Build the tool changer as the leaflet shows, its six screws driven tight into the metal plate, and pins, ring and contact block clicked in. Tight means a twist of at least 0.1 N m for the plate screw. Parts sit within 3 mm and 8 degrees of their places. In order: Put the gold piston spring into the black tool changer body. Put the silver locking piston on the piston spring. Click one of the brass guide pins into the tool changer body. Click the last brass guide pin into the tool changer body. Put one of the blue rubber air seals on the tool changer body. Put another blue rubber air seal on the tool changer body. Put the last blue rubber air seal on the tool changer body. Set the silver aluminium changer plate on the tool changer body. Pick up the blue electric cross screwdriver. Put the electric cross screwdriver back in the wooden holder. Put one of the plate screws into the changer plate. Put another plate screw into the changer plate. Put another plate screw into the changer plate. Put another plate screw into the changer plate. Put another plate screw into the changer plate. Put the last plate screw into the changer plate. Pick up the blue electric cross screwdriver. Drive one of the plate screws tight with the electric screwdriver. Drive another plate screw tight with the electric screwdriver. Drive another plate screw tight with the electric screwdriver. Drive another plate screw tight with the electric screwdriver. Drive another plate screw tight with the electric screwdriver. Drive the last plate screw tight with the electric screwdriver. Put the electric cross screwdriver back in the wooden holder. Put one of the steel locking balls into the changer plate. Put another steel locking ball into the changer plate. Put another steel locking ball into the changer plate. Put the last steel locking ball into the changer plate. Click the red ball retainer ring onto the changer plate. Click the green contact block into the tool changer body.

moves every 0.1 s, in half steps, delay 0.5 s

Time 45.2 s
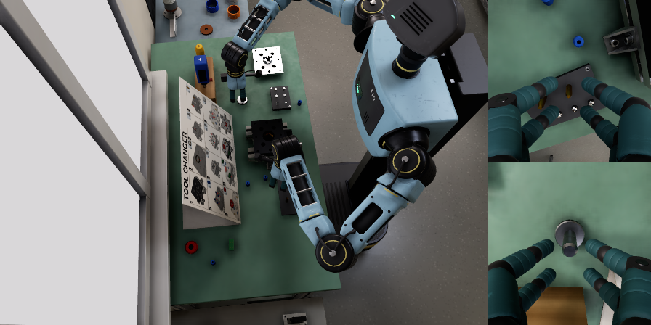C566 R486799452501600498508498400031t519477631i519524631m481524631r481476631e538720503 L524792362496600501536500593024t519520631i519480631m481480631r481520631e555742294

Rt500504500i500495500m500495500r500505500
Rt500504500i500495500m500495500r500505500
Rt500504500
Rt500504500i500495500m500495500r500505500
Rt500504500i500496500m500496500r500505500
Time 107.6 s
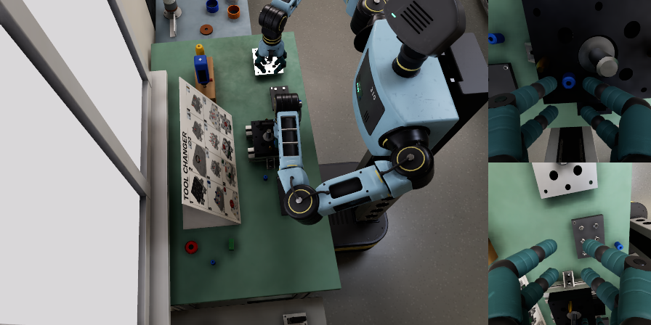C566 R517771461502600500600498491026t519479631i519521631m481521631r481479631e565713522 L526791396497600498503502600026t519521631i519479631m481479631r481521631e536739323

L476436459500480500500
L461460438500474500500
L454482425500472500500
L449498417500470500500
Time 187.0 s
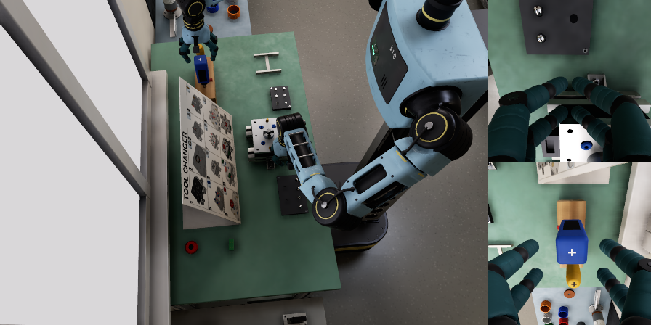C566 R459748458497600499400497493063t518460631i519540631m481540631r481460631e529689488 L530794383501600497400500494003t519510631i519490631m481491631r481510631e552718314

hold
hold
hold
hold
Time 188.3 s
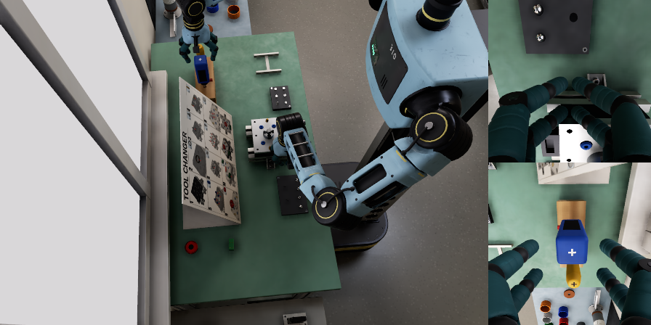C566 R459748459497600499400497493063t518460631i519540631m481540631r481460631e529689489 L530794383501600497400500494003t519510631i519490631m481491631r481510631e552718314

hold
L503498500
L502498501
L503498502
hold
hold
L504500501
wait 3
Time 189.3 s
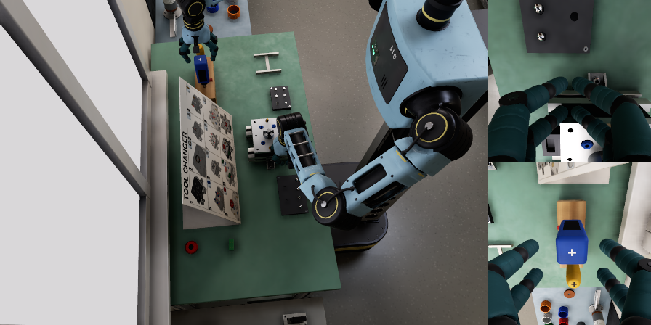C566 R459748458497600499400497493063t518460631i519540631m481540631r481460631e529689488 L531794383501600497400500494003t519510631i519490631m481491631r481510631e552718314

L503496490
L504492475
L504476455500502500500
L502460441498504499500
L500440433498504499500
L500428433498506499500
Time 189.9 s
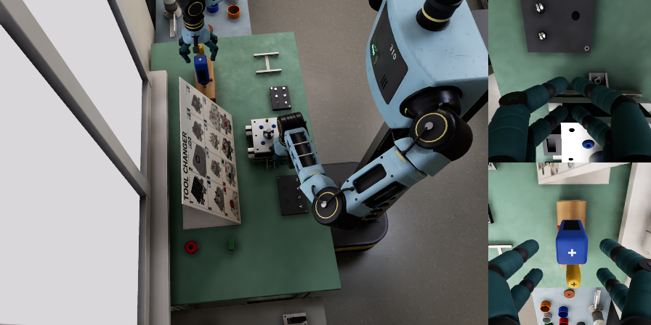C566 R459748458497600499400497493063t518460631i519540631m481540631r481460631e529689488 L531794383501600497400500494003t519510631i519490631m481491631r481510631e553718314

L502420434500506500500
L505420434498506499500
L502424437498506499500
L502430441
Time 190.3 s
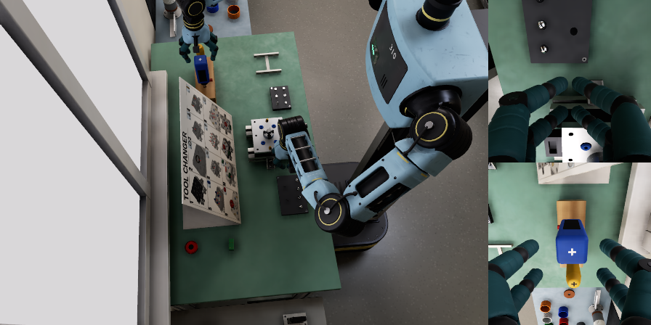C566 R459748459497600499400497493063t518460631i519540631m481540631r481460631e529689489 L531789376500600497400500495003t519510631i519490631m481491631r481510631e554714306

L499440452498504499500
L499452462498504499500
L499466474
L500478483
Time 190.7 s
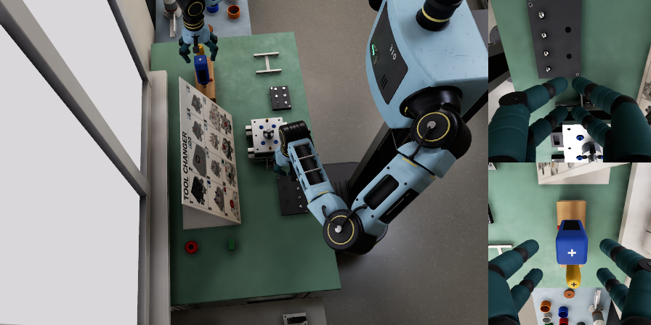C566 R459748458497600499400497493063t518460631i519540631m481540631r481460631e529689488 L531776365500600496400500499003t519510631i519490631m481491631r481510631e558706294

hold
hold
hold
hold
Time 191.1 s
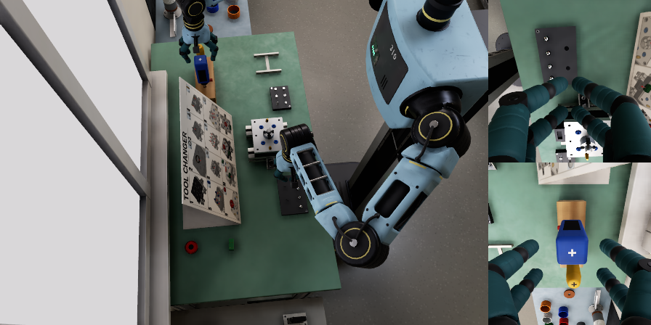C566 R459748458497600499400497493063t518460631i519540631m481540631r481460631e529689488 L530766356500600496400500501003t519510631i519490631m481491631r481510631e561700288

R503504500
R503512500
R503524500
R502534501
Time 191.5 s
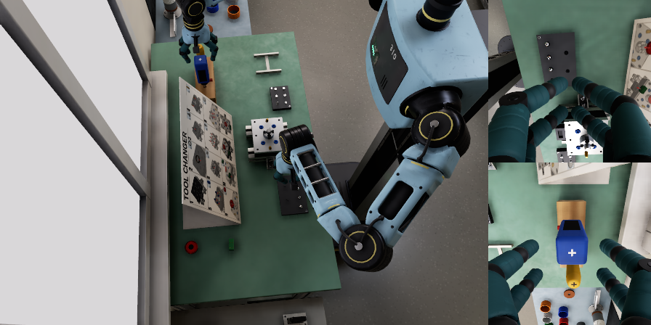C566 R459748458497600499400497493063t518460631i519540631m481540631r481460631e529689488 L530764355500600496400500502003t519510631i519490631m481491631r481510631e561699287

R498542499
R498548496
R500550497
R500550500
R502548501
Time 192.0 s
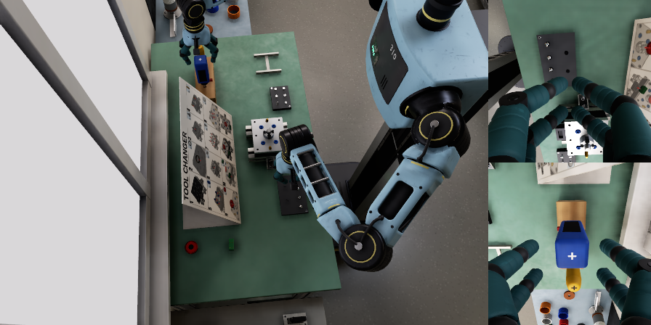C566 R459751458498600499400498493063t518460631i519540631m481540631r481460631e529690488 L530764355500600496400501502003t519510631i519490631m481491631r481510631e561699287

R502546501
R502538501
R502530501
R501518498
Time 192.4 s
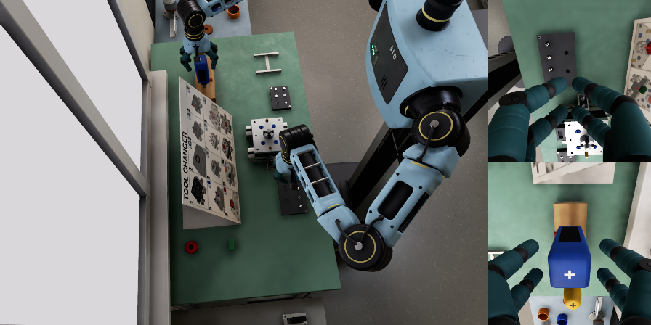C566 R458760458498600499400498493063t518460631i519540631m481540631r481460631e528694484 L530764355500600496400501502003t519510631i519490631m481491631r481510631e561699287

R502512497
hold
hold
hold
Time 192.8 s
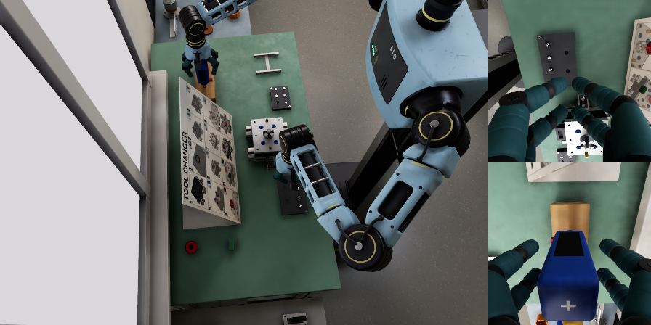C566 R458767458498600499400498493063t518460631i519540631m481540631r481460631e528697482 L530764355500600496400501502003t519510631i519490631m481491631r481510631e561699287

hold
hold
R504500501
R504502501
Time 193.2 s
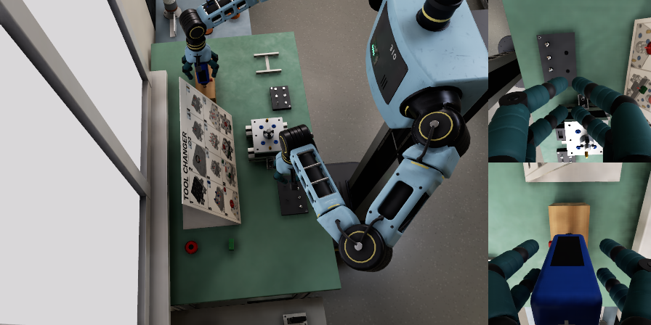C566 R458769458497600499400497493063t518460631i519540631m481540631r481460631e528697481 L530764355500600496400501502003t519510631i519490631m481491631r481510631e561699287

hold
R504504501
R504504501
R504506501
R504506501
R504506501
R502506501
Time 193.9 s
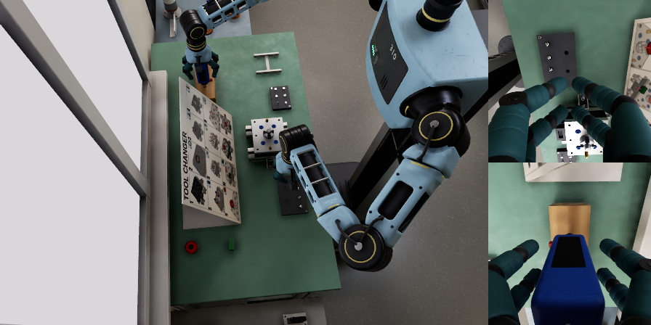C566 R458770458497600499400497493063t518460631i519540631m481540631r481460631e528698481 L530764355500600496400501502003t519510631i519490631m481491631r481510631e561699287

R502506501
R500506500
R503504500
R503504500
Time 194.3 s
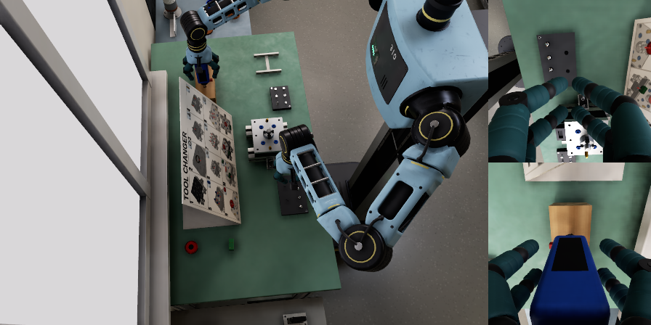C566 R459771458497600499400497493063t518460631i519540631m481540631r481460631e528698481 L530764355500600496400501502003t519510631i519490631m481491631r481510631e561699287

R504504501
R504506501
R506508499
R504510501
